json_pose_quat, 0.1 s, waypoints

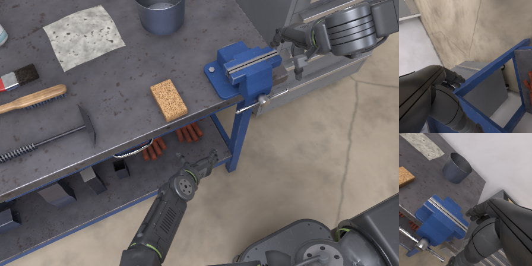R 473 20 368, 0 0 -100, 100 0 0, 81, tips 13 -10 103, 18 89 104, 3 89 105, -11 90 102, -24 88 86. L 480 241 33, 86 -15 -48, 34 88 34, 81, tips 13 11 103, 18 -90 104, 3 -89 105, -11 -90 102, -23 -88 86. Camera 134 397 955, 40 -20 -90, -44 -90 0
{"right": {"position": [0.473, 0.020, 0.368], "rotation": [0.000, -0.707, -0.707, 0.001], "gripper": 0.081, "thumb": [0.013, -0.010, 0.103], "index": [0.018, 0.089, 0.104], "middle": [0.003, 0.089, 0.105], "ring": [-0.011, 0.090, 0.102], "little": [-0.024, 0.088, 0.086]}, "left": {"position": [0.480, 0.241, 0.033], "rotation": [0.505, 0.241, 0.827, 0.058], "gripper": 0.081, "thumb": [0.013, 0.011, 0.103], "index": [0.018, -0.090, 0.104], "middle": [0.003, -0.089, 0.105], "ring": [-0.011, -0.090, 0.102], "little": [-0.023, -0.088, 0.086]}}

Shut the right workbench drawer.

{"done": true}
